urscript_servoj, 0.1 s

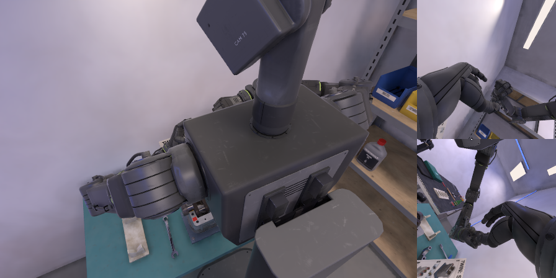R joints 49 60 -67 119 141 -37 -101, 391 -50 436, 19 68 -71, -31 72 61, 25, tips 12 21 104, 20 58 105, 6 59 105, -8 34 55, -18 33 50. L joints 41 34 -85 78 28 75 99, 410 27 411, -48 -80 36, -78 20 -60, 38, tips 12 -5 105, 13 -74 106, 5 -37 62, -8 -33 55, -18 -33 50. Torso joints 940. Base. Camera -169 200 976, 65 -25 -72, -40 -91 -4
servoj([0.8515, 1.0489, -1.1742, 2.0824, 2.4623, -0.6463, -1.7555]) # right
rq_move(177) # right
set_thumb([0.012, 0.021, 0.104]) # right
set_index([0.020, 0.058, 0.105]) # right
set_middle([0.006, 0.059, 0.105]) # right
set_ring([-0.008, 0.034, 0.055]) # right
set_little([-0.018, 0.033, 0.050]) # right
servoj([0.7199, 0.5970, -1.4756, 1.3587, 0.4842, 1.3132, 1.7197]) # left
rq_move(136) # left
set_thumb([0.012, -0.005, 0.105]) # left
set_index([0.013, -0.074, 0.106]) # left
set_middle([0.005, -0.037, 0.062]) # left
set_ring([-0.008, -0.033, 0.055]) # left
set_little([-0.018, -0.033, 0.050]) # left
set_torso([0.940])
set_base([0.000, 0.000, 0.0000])

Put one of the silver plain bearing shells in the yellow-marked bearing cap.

servoj([0.8298, 1.1186, -1.2081, 2.0621, 2.4199, -0.6198, -1.6911]) # right
rq_move(173) # right
servoj([0.7264, 0.6728, -1.4713, 1.3600, 0.4312, 1.2705, 1.6550]) # left
rq_move(132) # left
set_thumb([0.013, -0.004, 0.105]) # left
set_index([0.013, -0.075, 0.106]) # left
set_little([-0.017, -0.033, 0.049]) # left
set_base([0.000, 0.000, 0.0003])
